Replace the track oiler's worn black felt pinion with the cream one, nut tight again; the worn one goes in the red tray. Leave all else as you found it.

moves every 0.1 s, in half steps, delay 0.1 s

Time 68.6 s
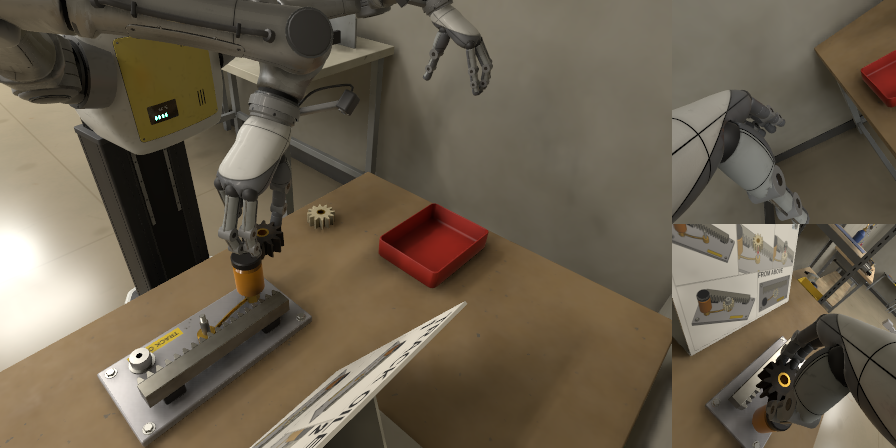C537 R480592369499600500459500409046t514520634i525582636m507583635r489547560e411517371 L562582487500600500420500560103t509510633i525388635m507387635r489387631e522558586

R593516557500458497500t501518497
R591522557500458497500t501518497
R591528557500458497500t501518497e568520539
R591530554500458497500t501518497
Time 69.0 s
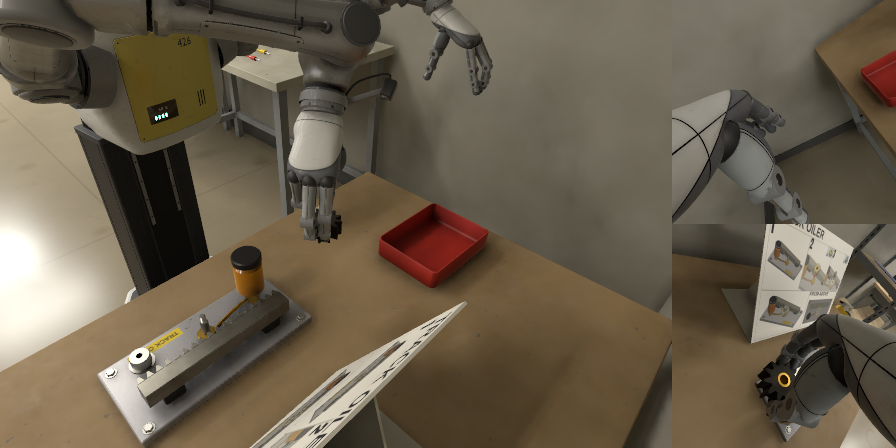C537 R500596381499600500487500401046t514520634i525582636m507583635r489547560e425521378 L562582487500600500420500560103t509510633i525388635m507387635r489387631e522558586

R591532554500460497500t501518497
R588534554500460497500t501518497
R588536554500460497500t501518497
R587540552500460497500t501518497
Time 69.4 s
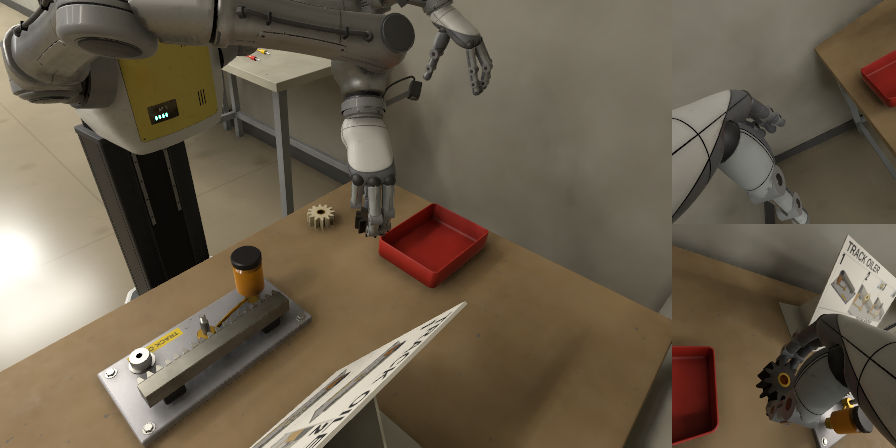C537 R519603392498600500516500401046t514520634i525582636m507583635r489547560e437527387 L562582487500600500420500560103t509510633i525388635m507387635r489387631e522558586

R587542552500460497500t501518497
R585542551500460494500t501518497i500492499
R580540547500464494500t501518497
R569536541500468497500t501518497m498491498
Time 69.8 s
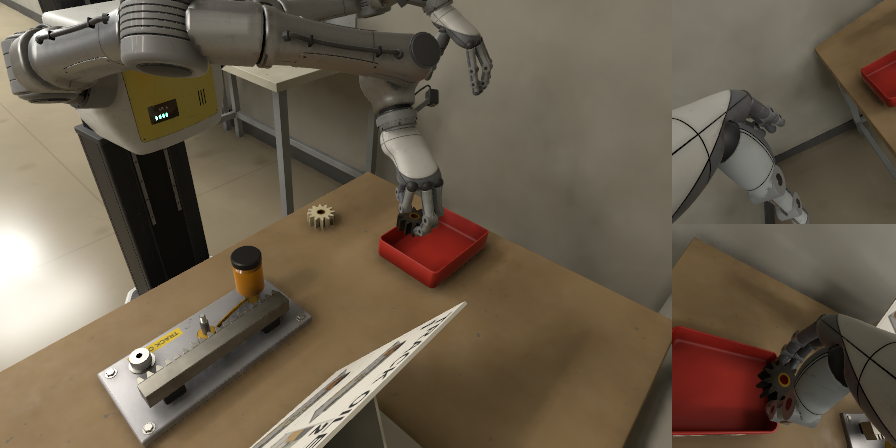C537 R537612403499600500542500409046t514520634i525582636m507583635r489547560e448536395 L562582487500600500420500560103t509510633i525388635m507387635r489387631e522558586

R551528532500476497500t501518497
R535520523502482496500t501518497
R516510510t501518497m499491498
Rt501518497
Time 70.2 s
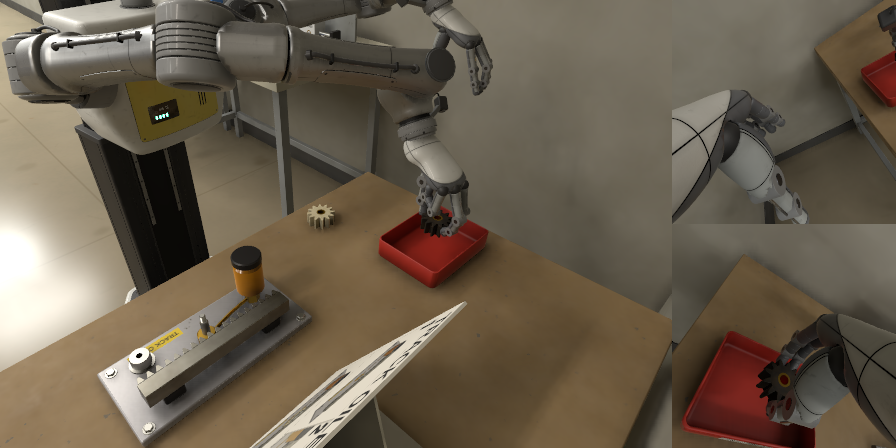C537 R546616408499600500554501416046t514520634i525582636m507583635r489547560e452542400 L562582487500600500420500560103t509510633i525388635m507387635r489387631e522558586

Rt501518497
R496498498499500498500t501518497
R497504500t501518497
R497520500t501518497
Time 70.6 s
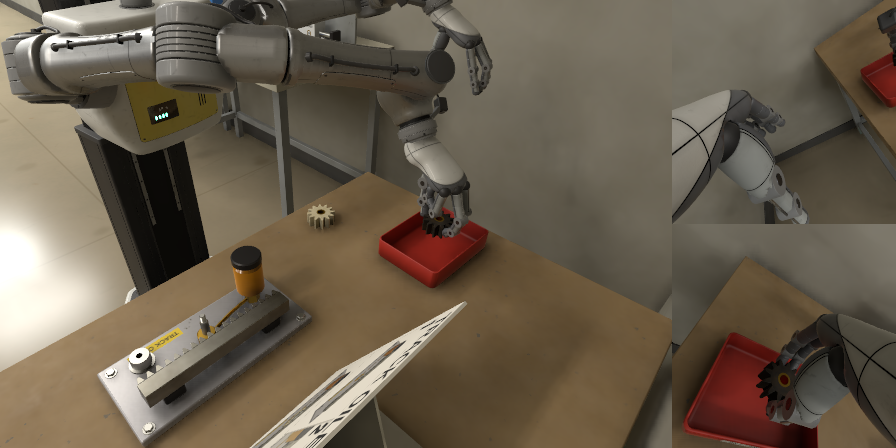C537 R546617408500600500554500416046t514520634i525582636m507583635r489547560e452542400 L562582487500600500420500560103t509510633i525388635m507387635r489387631e522558586

R497536500t501518497
R497544500t501518497
R497540500t501518497
R496532498t501518497
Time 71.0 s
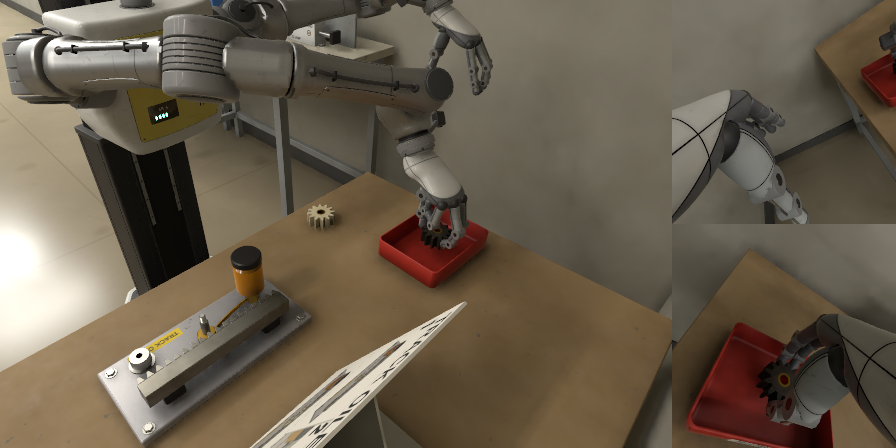C537 R546625408500600500554500416046t514520634i525582636m507583635r489547560e453546400 L562582487500600500420500560103t509510633i525388635m507387635r489387631e522558586

R496524501t501518497
R496514501t501518497
Rt501518497
Rt501518497
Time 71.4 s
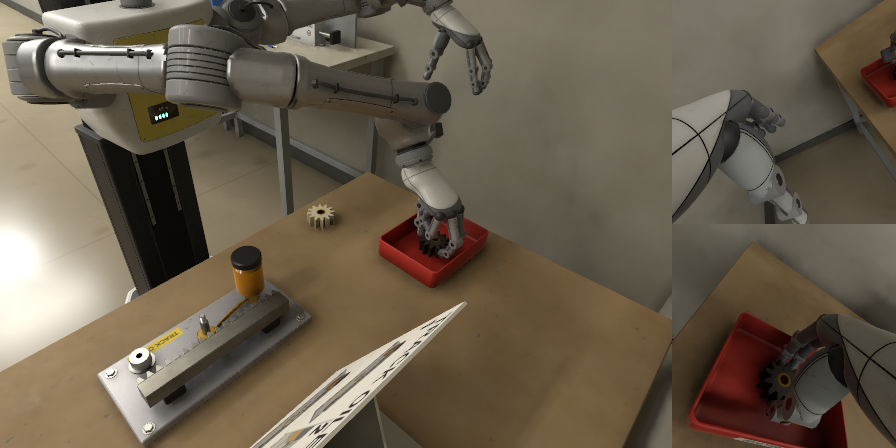C537 R546628408500600500554500416046t514520634i525582636m507583635r489547560e454548400 L562582487500600500420500560103t509510633i525388635m507387635r489387631e522558586

Rt501518497
Rt500513498i501494499m499494499
Rt500504500i500498500m500498500
R497500500500498500500t500499500i500501500m500501500
hold
R497494500i500501500m500501500
R497474500t500499500i500501500m500501500
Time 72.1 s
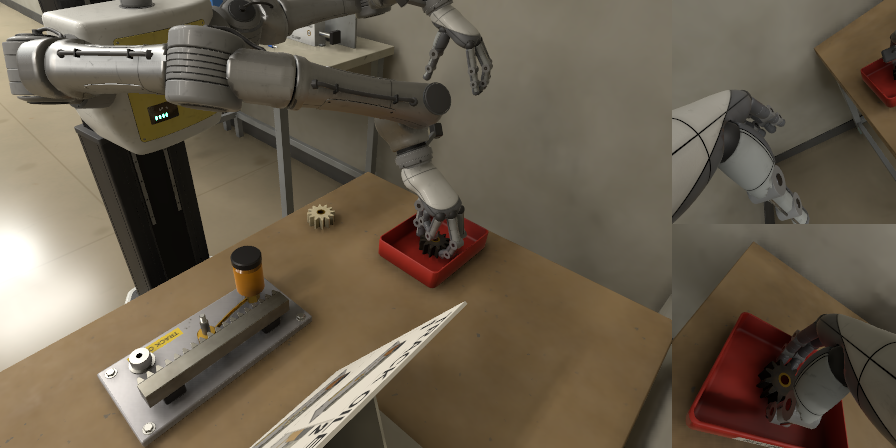C537 R546628408500600500554500416050t513518634i525584636m507584635r489547560e454548400 L562582487500600500420500560103t509510633i525388635m507387635r489387631e522558586

R494454500500502500500t500497500i500504500m500503500
R490446503t499493500i500507500m500507500r500498504
R480450507r500499505
R458458515m500503500r500499506
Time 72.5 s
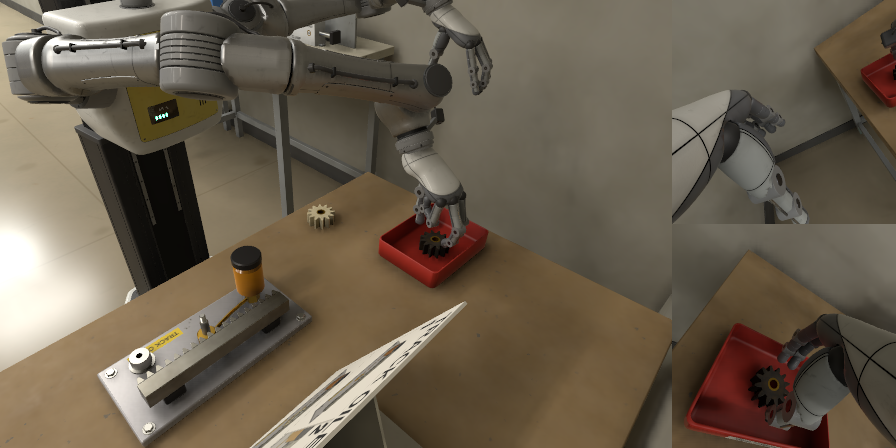C537 R544619408500600500554500416062t512512634i525590636m507591635r489545564e452542399 L562582487500600500420500560103t509510633i525388635m507387635r489387631e522558586

R434468528500498500500r500499506
R412476536
R402484542501498502500r500498504
R396492544r500499502
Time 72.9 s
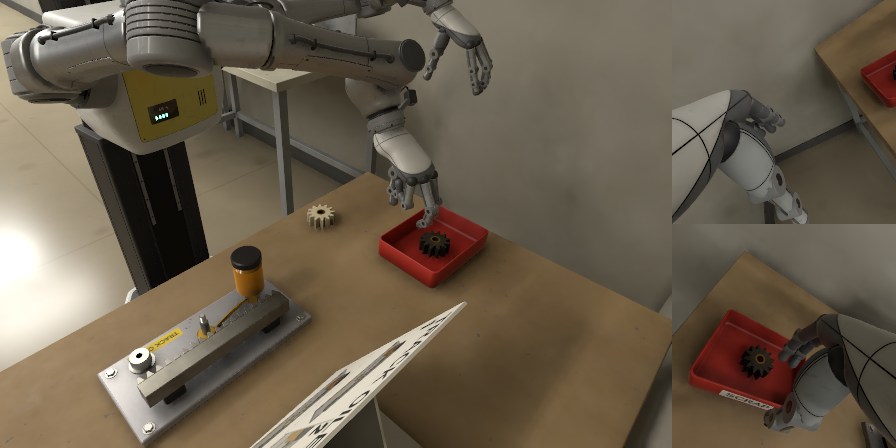C537 R528614415501600499555499416064t512511634i525591636m507591635r489544570e444532393 L562582487500600500420500560103t509510633i525388635m507387635r489387631e522558586

R394496546t500501500
R393502544e475466490
R396506544500498503500e479470494
R402510542e486480496
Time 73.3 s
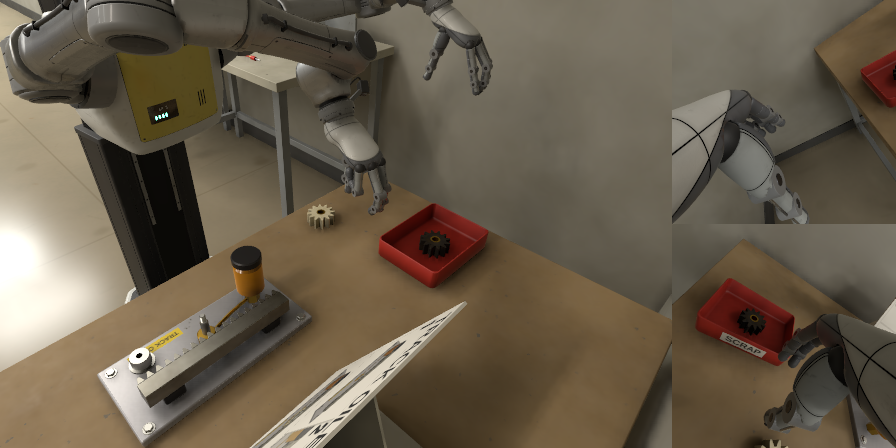C537 R507614424501600500556499417064t512511634i525591636m507591635r489543571e438524390 L562582487500600500420500560103t509510633i525388635m507387635r489387631e522558586

R414512534e493490498
R436518526e500498500
R457518518e504504502
R478512508e504506502
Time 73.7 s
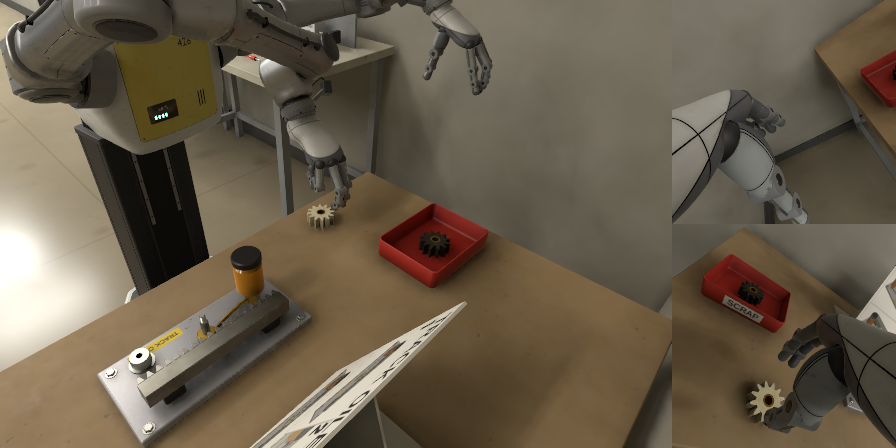C537 R494618430501600500556499417063t512511634i525591636m507591635r489543571e438522390 L562582487500600500420500560103t509510633i525388635m507387635r489387631e522558585

R491504502501500502500
hold
hold
hold
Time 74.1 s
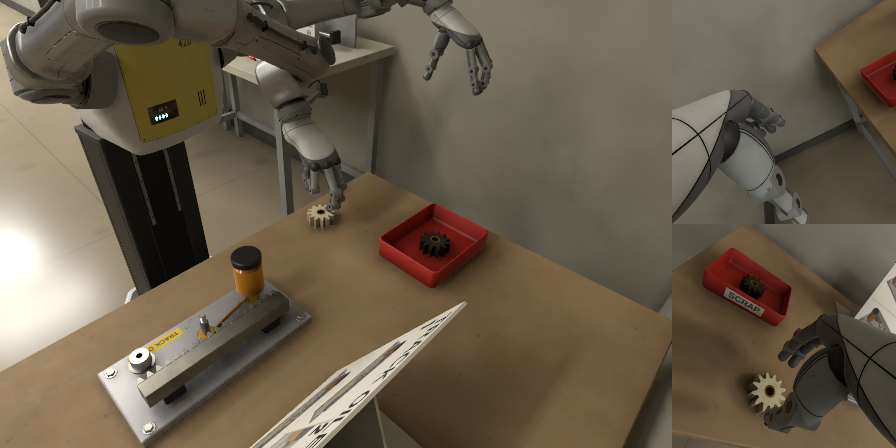C537 R493618430500600500556500417063t512511634i525591636m507591635r489543571e438522390 L562582487500600500420500560103t509510633i525388635m507387635r489387631e522558585

R497502500
R496516498
R493532498
R493538498
R496534498
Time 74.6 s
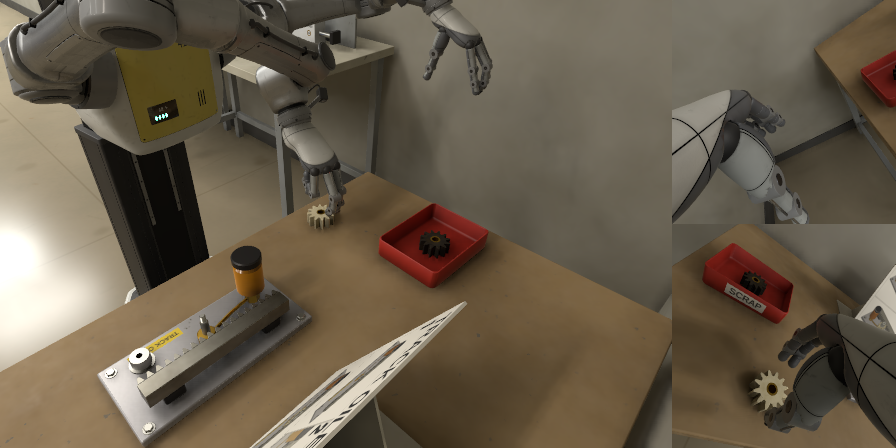C537 R492623430500600500556500417063t512511634i525591636m507591635r489543571e439526390 L562582487500600500420500560103t509510633i525388635m507387635r489387631e522558585

R497528500
R497526500
R497516500
hold
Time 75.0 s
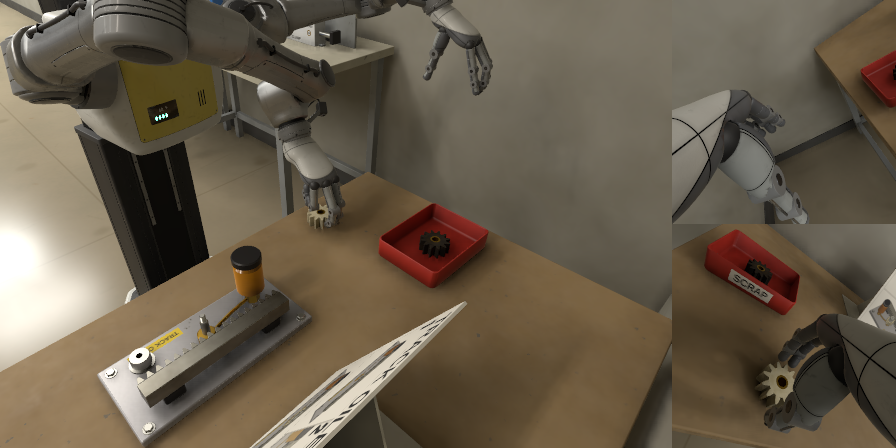C537 R492629430500600500556500417063t512511634i525591636m507591635r489543571e441529390 L562582487500600500420500560103t509510633i525388635m507387635r489387631e522558585

hold
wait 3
R496498498
hold
hold
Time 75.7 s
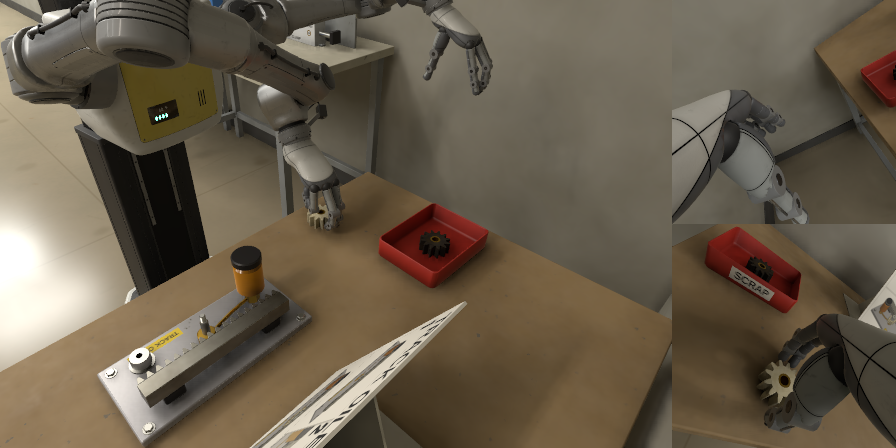C537 R492629430500600500556500417063t512511634i525591636m507591635r489543571e441529390 L562582487500600500420500560103t509510633i525388635m507387635r489387631e522558585

hold
Rt500502500i501497500m500496500
Rt501506500i501494500m500493500
Rt501509500i500491500m500490500
Rt502510500i500494500m500495500
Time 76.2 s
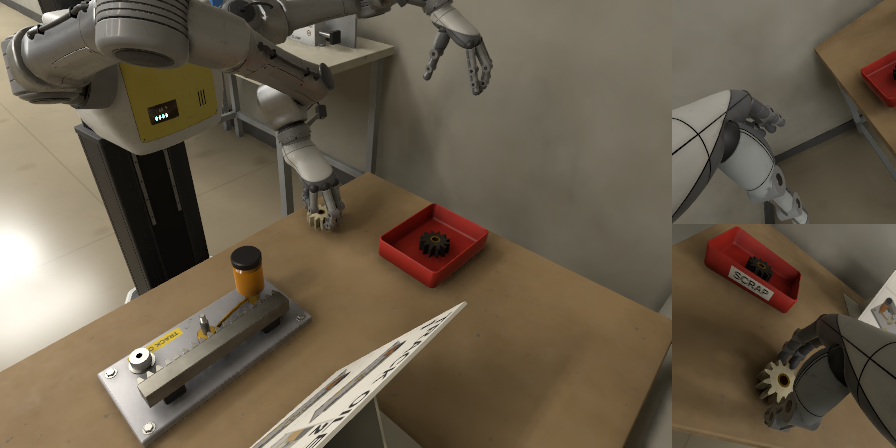C537 R492629430500600500556500417055t513515634i526586636m507586636r489543571e441529390 L562582487500600500420500560103t509510633i525388635m507387635r489387631e522558585

Rt500499500i500495500
Rt500502499i500498499m500498499
Rt500510498i499495499m500494498r500500498
Rt501518497i499493499m500492498r500500497
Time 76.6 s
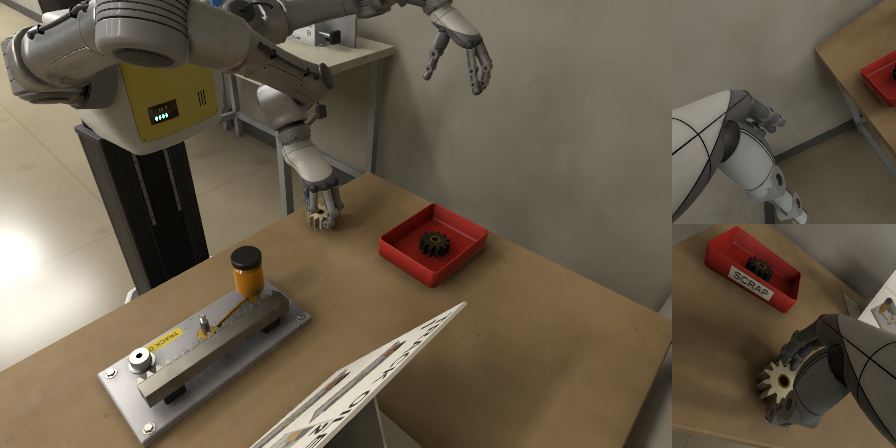C537 R492629430500600500556500417049t513517634i526582635m507582635r489543571e441529390 L562582487500600500420500560103t509510633i525388635m507387635r489387631e522558585

Rt501518497i499492499r500500497
Rt501518497i500491499m499491498r500500497
Rt501517497i500491499m499490498r500500497
Rt501517497r500500497
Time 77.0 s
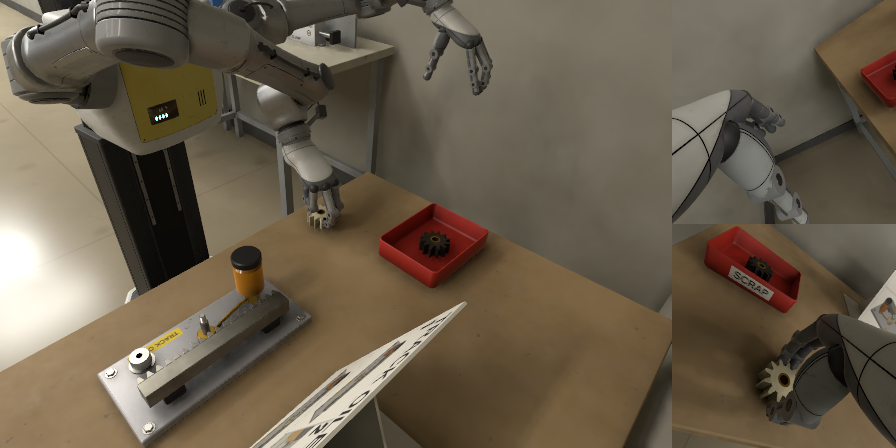C537 R492629430500600500556500417046t513519634i525581635m507581635r489544567e441529390 L562582487500600500420500560103t509510633i525388635m507387635r489387631e522558585

Rt501517497m499491498r500501497
Rt501518497r500501497
R499486498t501518497r500501497
R497466497t501518497
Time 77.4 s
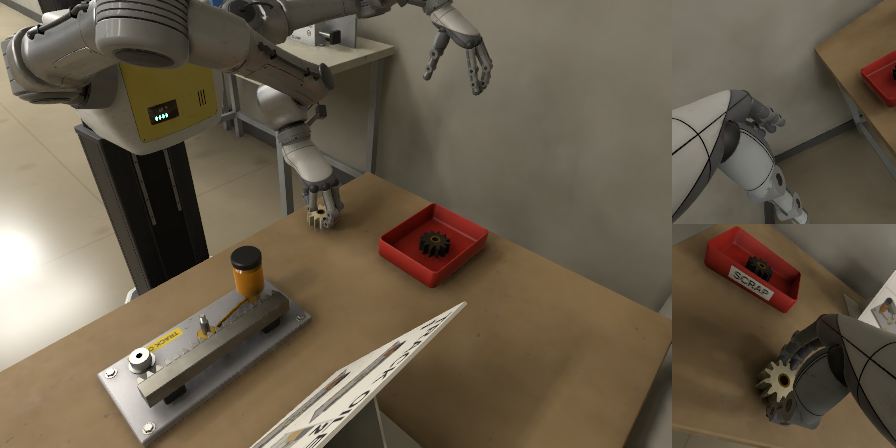C537 R492629430500600500556500417046t513519634i525581636m507581635r489545563e441529390 L562582487500600500420500560103t509510633i525388635m507387635r489387631e522558585

R491446487500506500500t501518497r500501498
R480430470500516500500t501518497
R470424449500528500500t501518497r499502499
R464424433500536500500t501518497
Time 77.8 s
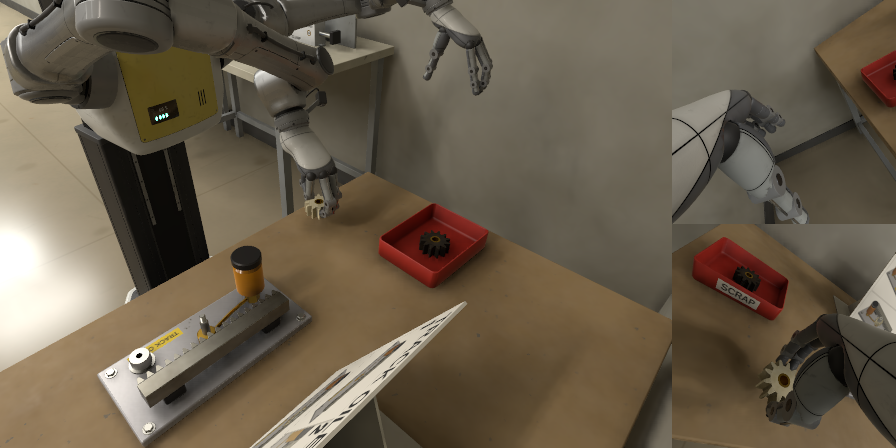C537 R490618426500600500550500413046t513519634i525581636m507581635r489546560e433521386 L562582487500600500420500560103t509510633i525388635m507387635r489387631e522558585

R458432420500542500500t501518497e440462467
R453440414500544500500t501518497e439468468
R450448411498548501500t501518497
R450454408500550503500t501518497
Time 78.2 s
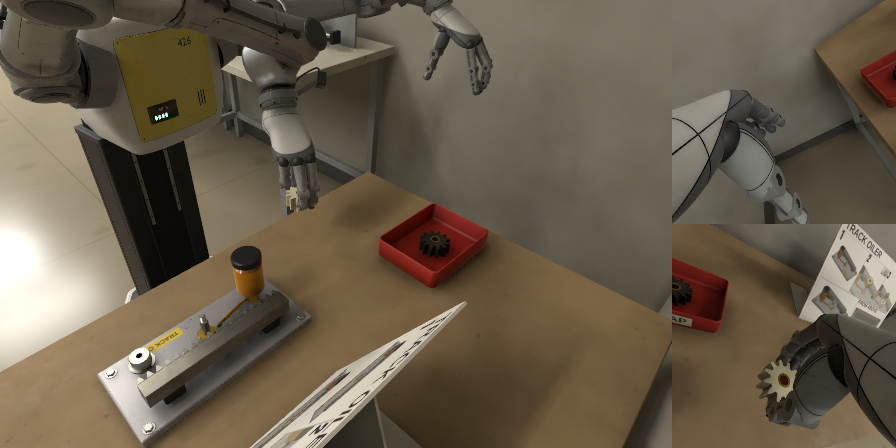C537 R482604409501600500522500403046t513519634i525581636m507581635r488547560e420514379 L562582487500600500420500560103t509510633i525388635m507387635r489387631e522558586

R451458405500550503500t501518497
R448464402498552501500t500518497
R447472401498552501500t500518497
R447478401498554501500t500518497e448500473
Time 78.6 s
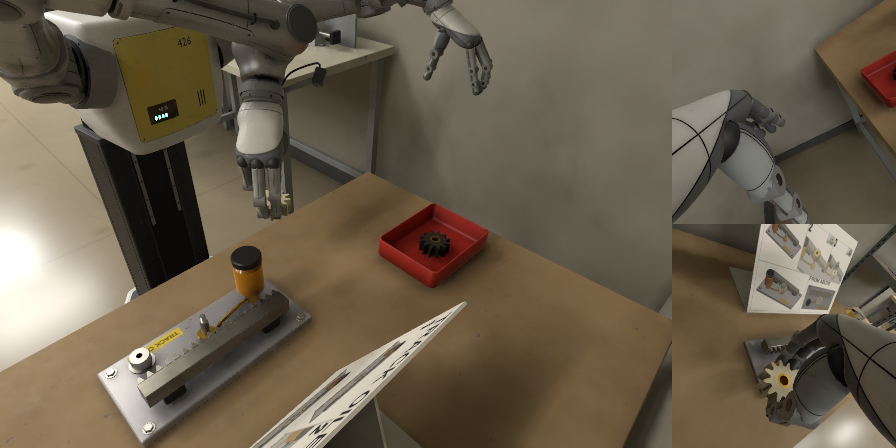C537 R472596390500600500486500401046t513519634i525581636m507581635r488547560e407513372 L562582487500600500420500560103t509510633i525388635m507387635r489387631e522558586

R445486399498554501500t500518497
R445494399498554501500t500518497
R447508401500552500500t500518497
R448524402500552500500t500518497
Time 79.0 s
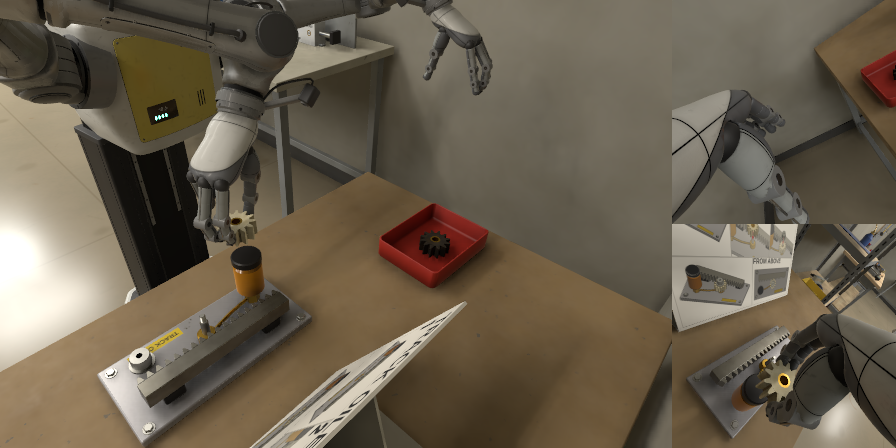C537 R462594370500600500450500413046t513519634i525581636m507581635r488547560e397515366 L562582487500600500420500560103t509510633i525388635m507387635r489387631e522558586

R455542417498544501500t500518497
R465560441498532501500t500518497
R479564466498520501500t500518497
R489554484t500518497e513526491
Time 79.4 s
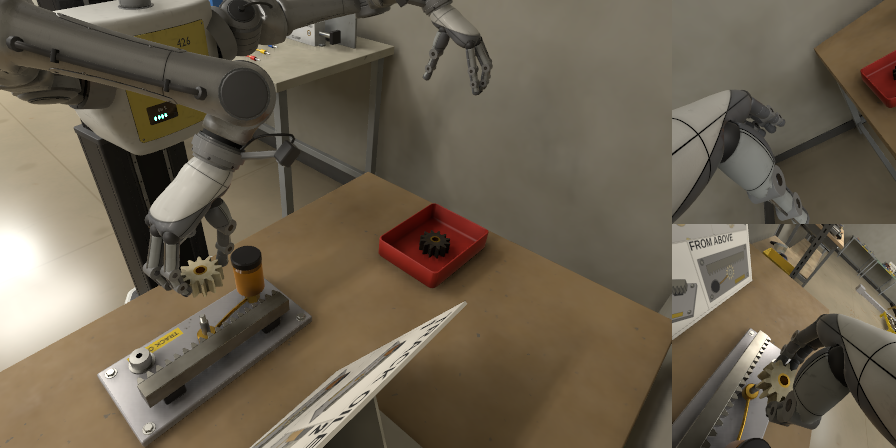C537 R454604354500600501428500431046t513519634i525581636m507581635r488547560e394523361 L562582487500600500420500560103t509510633i525388635m507387635r489387631e522558586

R496534495t500518497e514514498
R497514500499500498500t500518497
Rt500518497
Rt500518497
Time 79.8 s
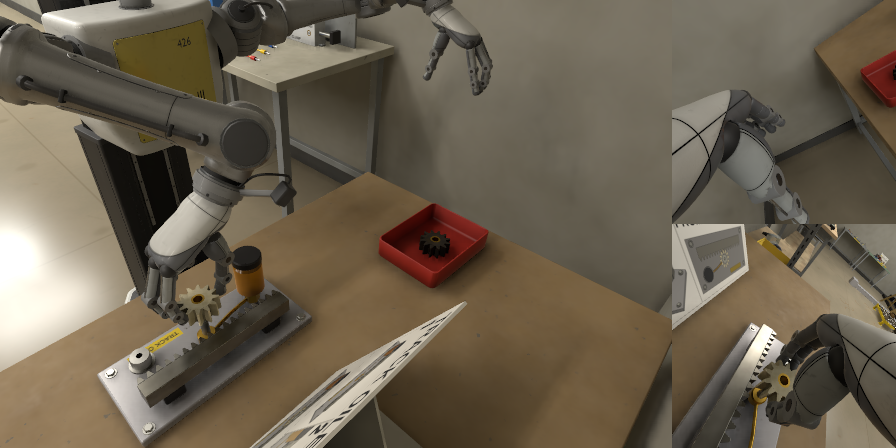C537 R453611353500600500426500432046t513519634i525581636m507581635r488547560e395525360 L562582487500600500420500560103t509510633i525388635m507387635r489387631e522558586

Rt500518497
R498502501t500518497
R497508500500496500500t500518497
R497516500t500518497
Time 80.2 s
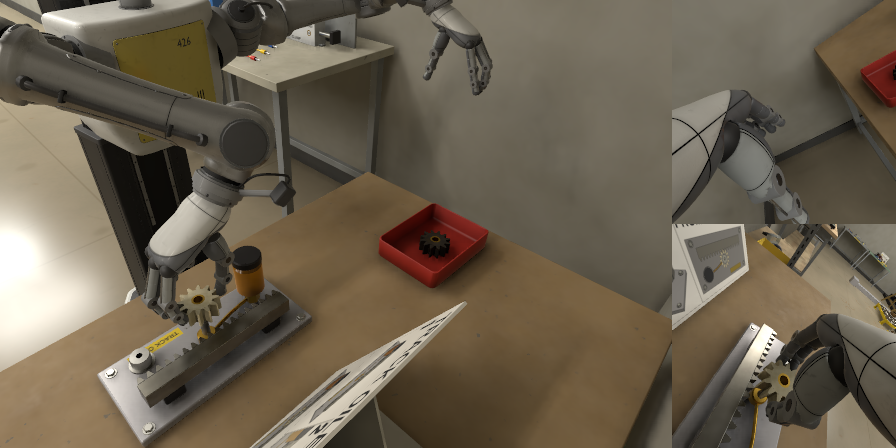C537 R453611353500600500427500432046t513519634i525581636m507581635r488547560e395525360 L562582487500600500420500560103t509510633i525388635m507387635r489387631e522558586

R497518500t500518497
R497520503t500518497
R497520503t500518497
R497520500t500518497
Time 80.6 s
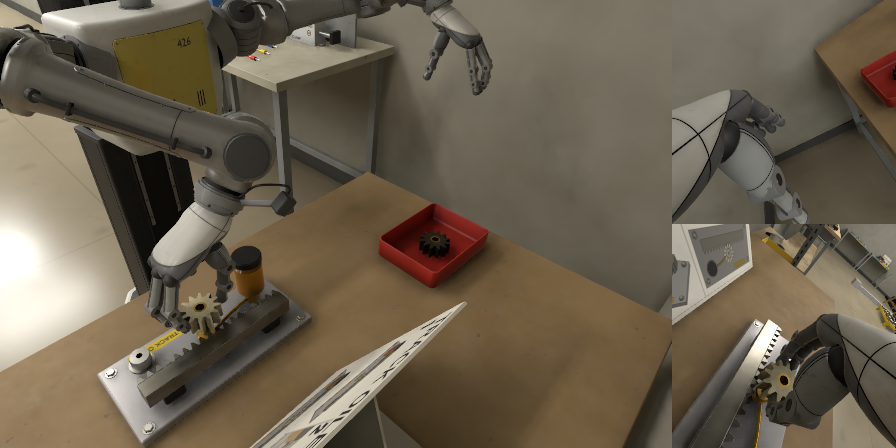C537 R453616353500600500428500431046t513519634i525581636m507581635r488547560e396527360 L562582487500600500420500560103t509510633i525388635m507387635r489387631e522558586

R497520500t500518497
R497522500t500518497
R497524500t500518497
R497520500t500518497
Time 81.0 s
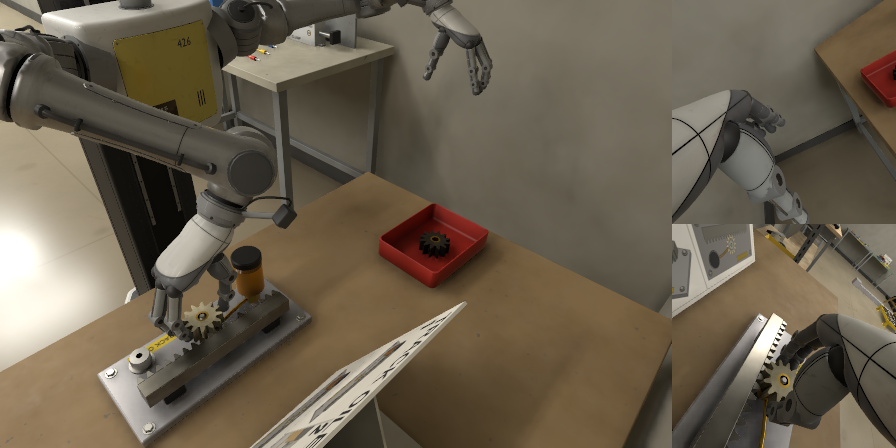C537 R453621353500600500428500431046t513519634i525581636m507581635r488547560e398530359 L562582487500600500420500560103t509510633i525388635m507387635r489387631e522558586

Rt500518497
R498500501t499518497
Rt499518497
Rt499518497
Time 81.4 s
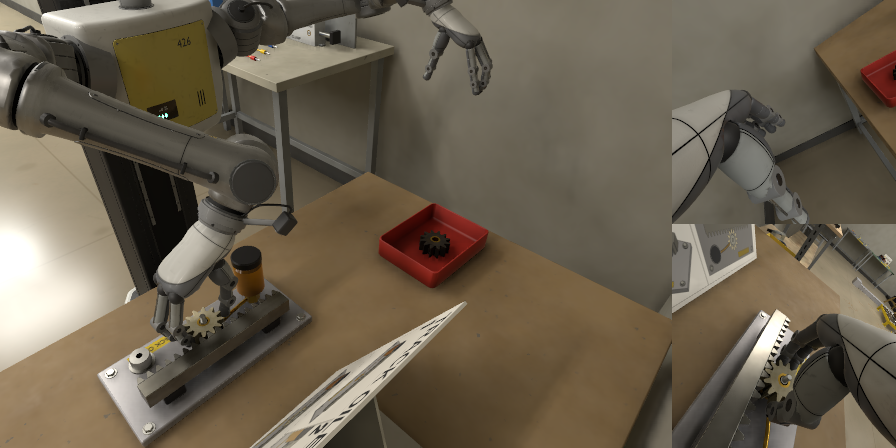C537 R453622353500600500428500431046t513519634i525581636m507581635r488547560e398530359 L562582487500600500420500560103t509510633i525388635m507387635r489387631e522558586

Rt499518497
Rt499513498i500494499m499493498
R497500500500498500500t500504500i500498500m500498500
Rt500499500i500501500m500501500
R497498500
R498496501i500501500m500501500
R498480501t500500499i500501500m500501500
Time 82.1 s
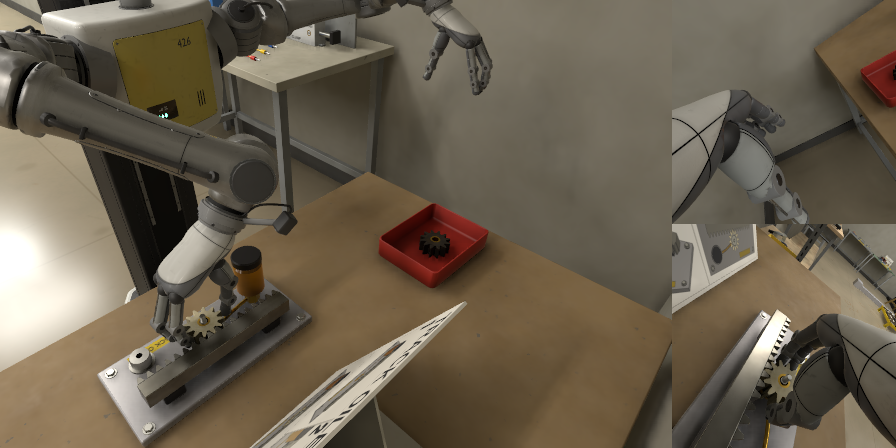C537 R453622353500600500428500430050t513516634i525583636m507583635r488547560e398530359 L562582487500600500420500560103t509510633i525388635m507387635r489387631e522558586

R496464501t500498500i500503500m500503500
R487458503500490500500t499496500i500506500m500506500r500498503
R477464504500476500500i500504500m500504500r501497507
R463474503500460500500t500499500r501497507e449472499
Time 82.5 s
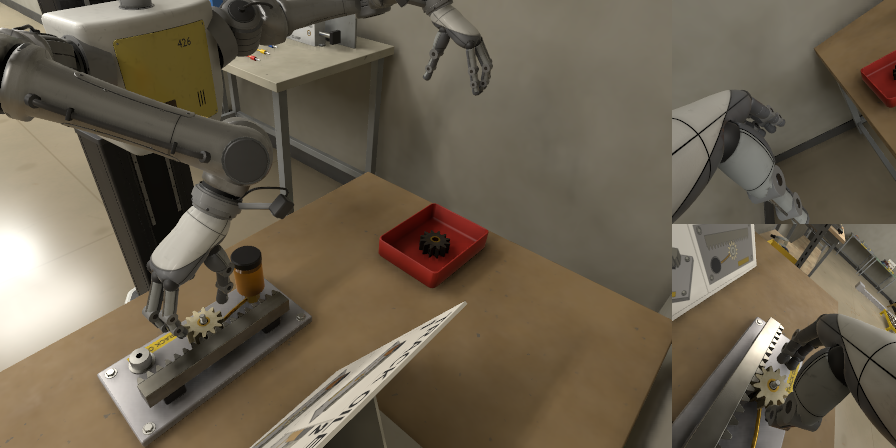C537 R451615353500600500434500425058t512513634i525588636m507588635r489545564e393526359 L562582487500600500420500560103t509510633i525388635m507387635r489387631e522558586

R453484501500448500500m499500500r500499506
R446494496500436500500t500501500r500500504
R446500489500430500500r500500503
R449504480500428500500
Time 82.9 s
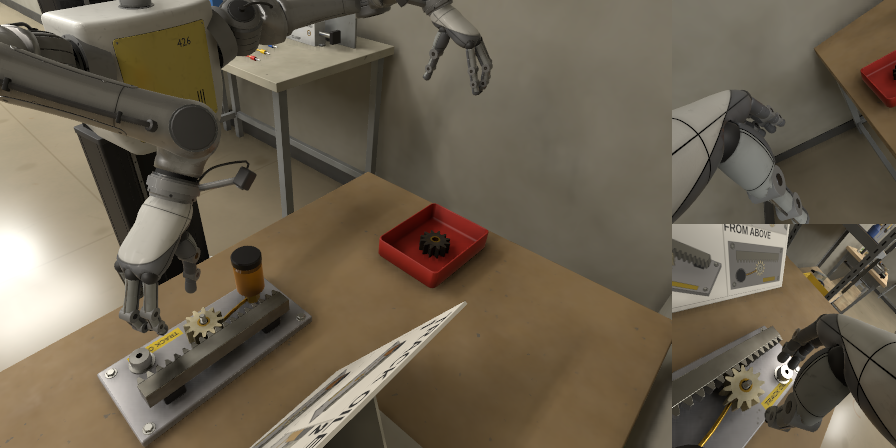C537 R441613352500600500472500404058t513514634i525588636m507588635r489544570e374522358 L562582487500600500420500560103t509510633i525388635m507387635r489387631e522558586

R454508471500430500500
R460510466500434500500e389518503
R466512463500442500500e400520506
R476508468500454497500e421516509
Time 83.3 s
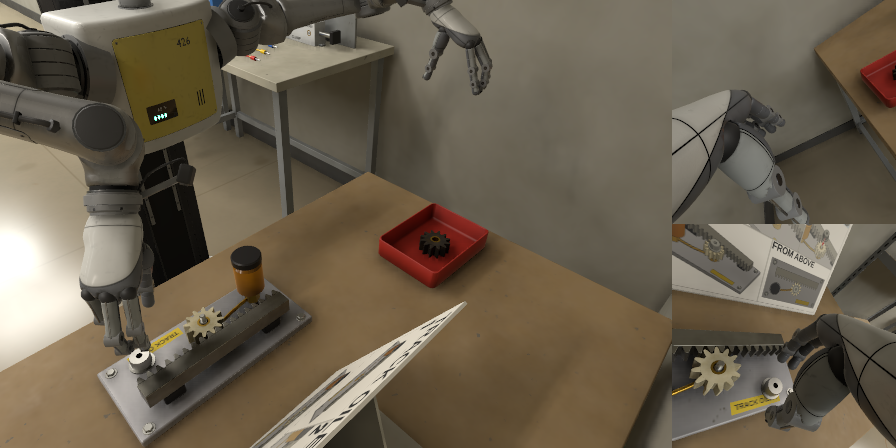C537 R434615346499600500519500402058t513514634i525588636m506588635r489544571e352526358 L562582487500600500420500560103t509510633i525388635m507387635r489387631e522558586

R484506475500468497500e448516507
R493500485499484498500
R496500495
hold
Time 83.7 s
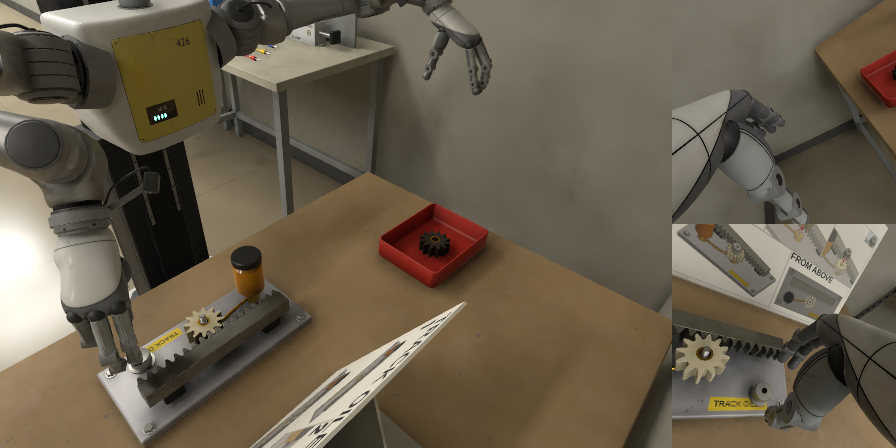C537 R432616342500600500534500406058t513514634i525588636m506588635r489544571e344528359 L562582486500600500420500560103t509510633i525388635m507387635r489387631e522558585

R500498503502500499500
hold
hold
hold
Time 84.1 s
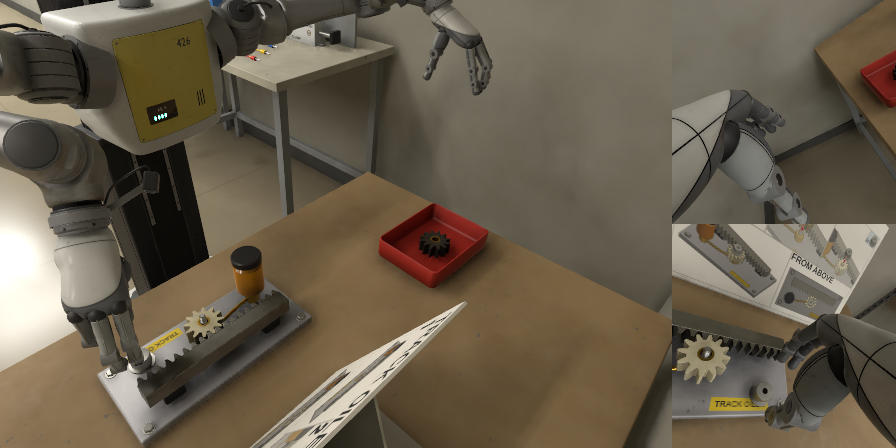C537 R432616342500600500534500406058t513514634i525588636m506588635r489544571e344528359 L562582486500600500420500560103t509510633i525388635m507387635r489387631e522558585

hold
R498500501
R500500503
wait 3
R497516503t501504500i500497500m500496500
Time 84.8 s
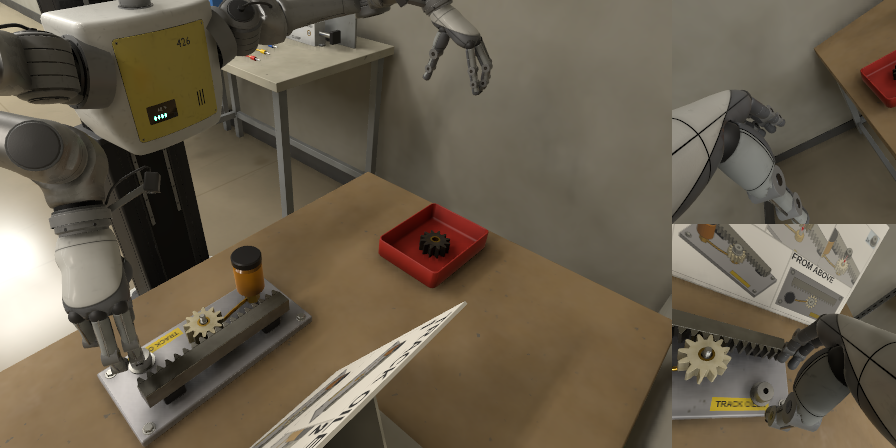C537 R432616342500600500534500406058t513514634i525588636m506588635r489544571e344528359 L562582487500600500420500560103t509510633i525388635m507387635r489387631e522558585

R497532503t501507500i500493500m500493500
R500540503t502510500i500490500m500490500
R500536503t501504500i500495500m500495500
R498532501t500503500i500495500m500495500
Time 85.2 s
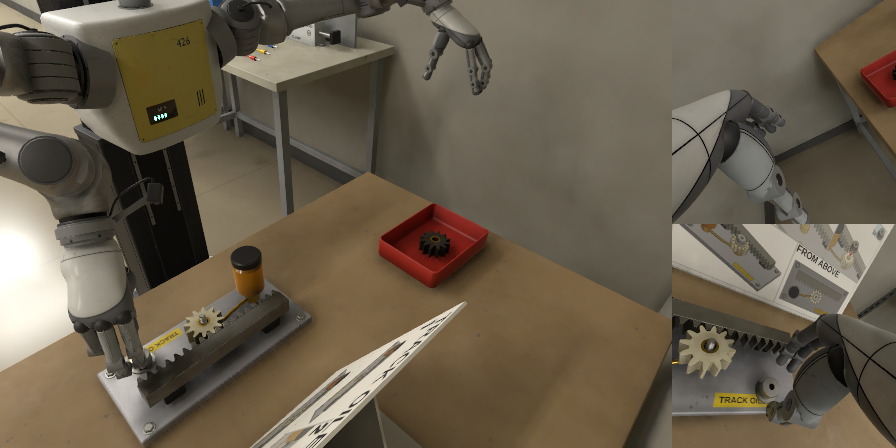C537 R432623343500600500534500406041t514522634i525579636m506579635r489544571e347530357 L562582486500600500420500560103t509510633i525388635m507387635r489387631e522558585

R497524503t500502500
R498514501t500503500
R498504501t500503499i500497499m500498499
Rt500500501i500499500m501500500
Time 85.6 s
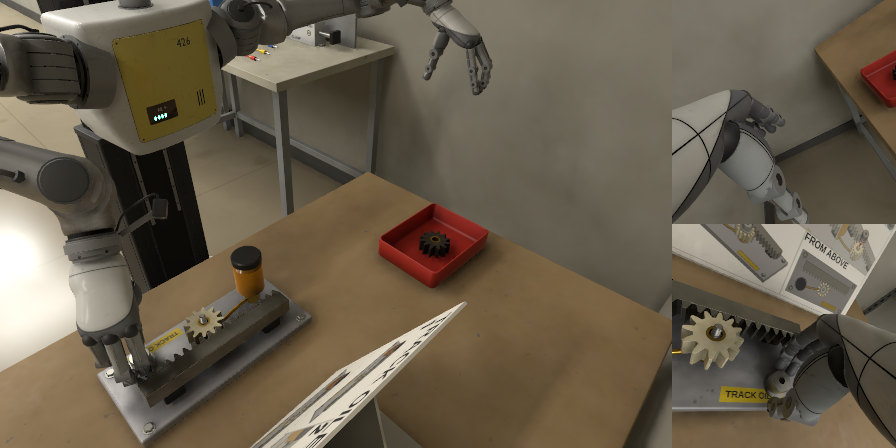C537 R432627343500600500534500406035t514525634i525576636m506576635r489544571e349531357 L562582486500600500420500560103t509510633i525388635m507387635r489387631e522558586

Rt500501500i500499500m500499500
Rt500499500
Rt501503500i500496500m500496500
Rt501506500i500495500m500495500
Rt501509500i500495500m500495500
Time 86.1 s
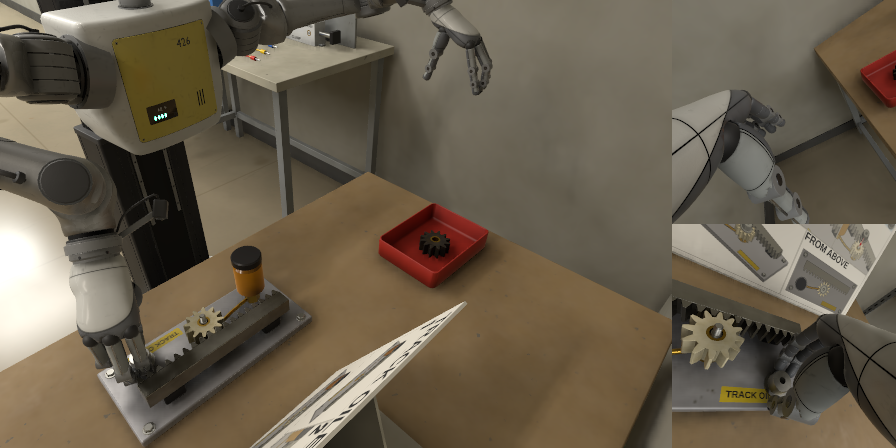C537 R432627343500600500534500406027t515528634i525572636m507572635r489544571e349531357 L562582487500600500420500560103t509510633i525388635m507387635r489387631e522558586

Rt501504500i500495500m500495500
Rt500499500i500497500m500499500
Rt500505499i500497499m500497499
Rt501513496i499495498m500495497r500500497
